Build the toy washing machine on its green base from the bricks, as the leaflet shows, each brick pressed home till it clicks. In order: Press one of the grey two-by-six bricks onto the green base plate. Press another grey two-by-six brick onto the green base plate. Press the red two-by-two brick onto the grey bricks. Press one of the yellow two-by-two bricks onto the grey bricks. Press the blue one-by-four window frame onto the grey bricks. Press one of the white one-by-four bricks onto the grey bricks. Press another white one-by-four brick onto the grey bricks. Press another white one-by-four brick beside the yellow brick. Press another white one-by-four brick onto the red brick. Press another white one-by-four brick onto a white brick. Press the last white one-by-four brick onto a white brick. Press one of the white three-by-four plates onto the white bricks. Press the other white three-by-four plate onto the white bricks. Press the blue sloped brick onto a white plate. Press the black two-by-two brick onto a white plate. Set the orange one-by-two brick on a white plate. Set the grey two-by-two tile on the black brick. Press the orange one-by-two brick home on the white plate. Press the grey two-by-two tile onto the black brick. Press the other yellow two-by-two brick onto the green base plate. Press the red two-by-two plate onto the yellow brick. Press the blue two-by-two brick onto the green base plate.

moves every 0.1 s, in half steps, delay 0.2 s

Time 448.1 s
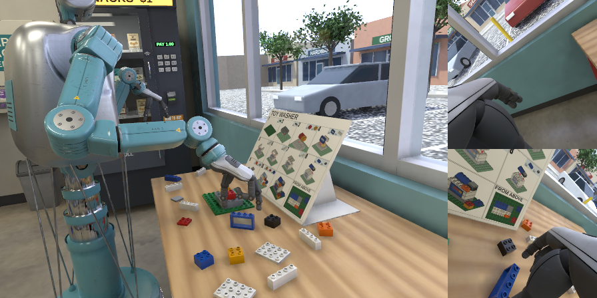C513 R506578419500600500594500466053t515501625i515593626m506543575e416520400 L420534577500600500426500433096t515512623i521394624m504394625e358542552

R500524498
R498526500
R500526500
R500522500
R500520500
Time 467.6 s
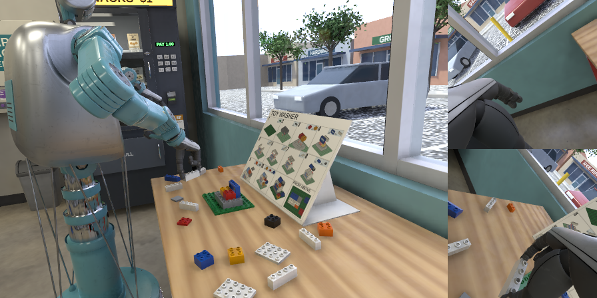C513 R466571473499600501566500575038t515510625i515582625m506544564e437492388 L420534577500600500426500433096t515512623i521394624m504394625e358542552

R535492474498460500500e493482493
R539488475500460500500e492496497
R541490475500458500500e506496501
R543492475500456500500e521494506
R547492474500454500500e525502509
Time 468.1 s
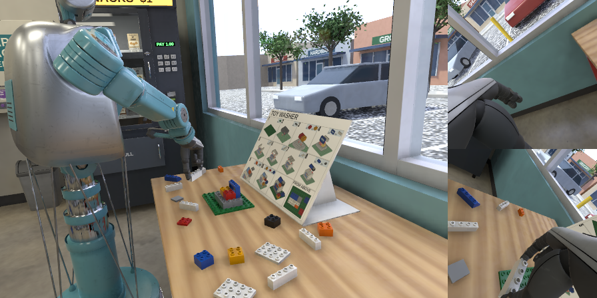C513 R474568465499600500538501593038t515510625i515582625m506544563e438485387 L420534577500600500426500433096t515512623i521394624m504394625e358542552

R555494470500446500500e526524515
R557500469500440500500e529544523
R546514477502444500500e533548528
R530528484502454500500e542530529
R515540492500468500500e537516524
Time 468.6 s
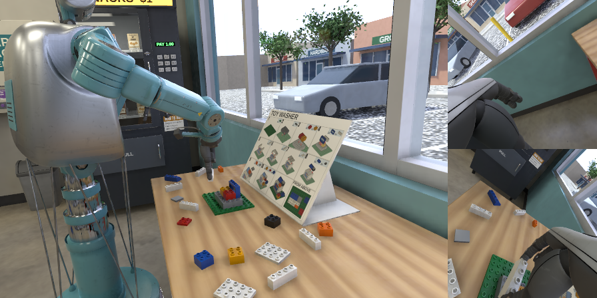C513 R488567458500600500491500600038t515510625i515582625m506545563e446493392 L420534577500600500426500433096t515512623i521394624m504394625e358542552

R506546495498480500500
R500550498
R500544500
R498526500500500498500
hold
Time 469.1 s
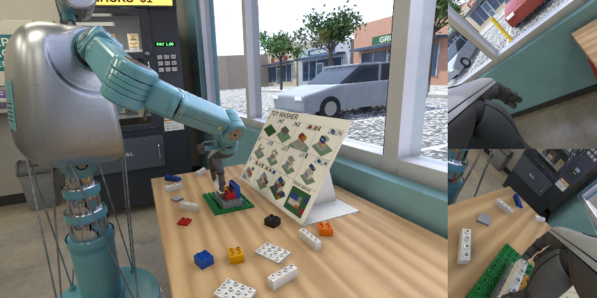C513 R491577456499600500470500595038t515510625i515582625m506545563e452497396 L420534577500600500426500433096t515512623i521394624m504394625e359542552

hold
hold
R504500502
R508502501498502500500
R506504499
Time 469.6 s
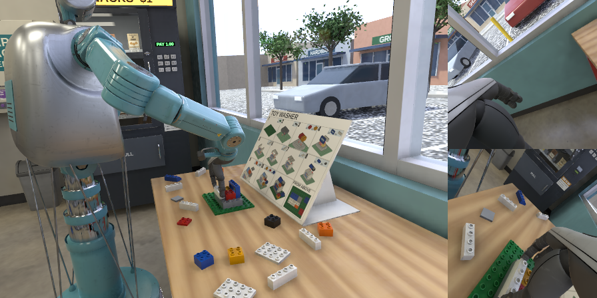C513 R491581456500600500470500595038t515510625i515582625m506545563e452499397 L420534577500600500426500433096t515512623i521394624m504394625e359542552

R502504500500500500500
R500504500
R500504500
hold
R500502500
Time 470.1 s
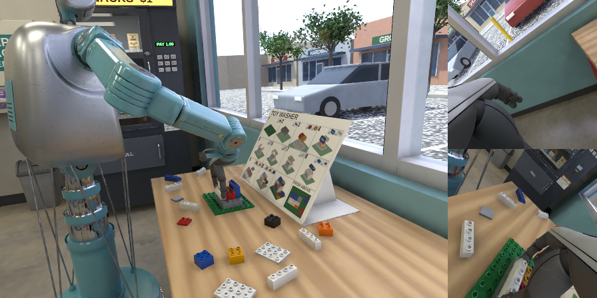C513 R491582456500600499470500595038t515510625i515582625m506545563e453499398 L420534577500600500426500433096t515512623i521394624m504394625e359542552

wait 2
R500506500
R500510500
R500514500
R500518500
R500518500
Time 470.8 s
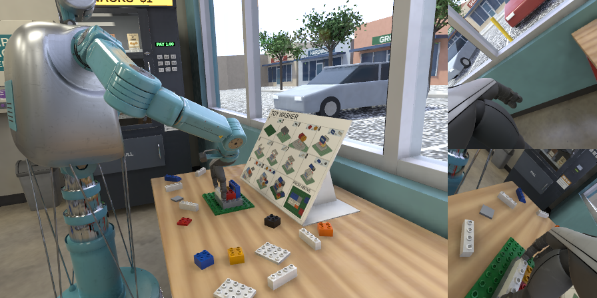C513 R492582456500600500470500595038t515510625i515582625m506545563e453500398 L420534577500600500426500433096t515512623i521394624m504394625e359542552

R500518498
R500520498
hold
hold
hold
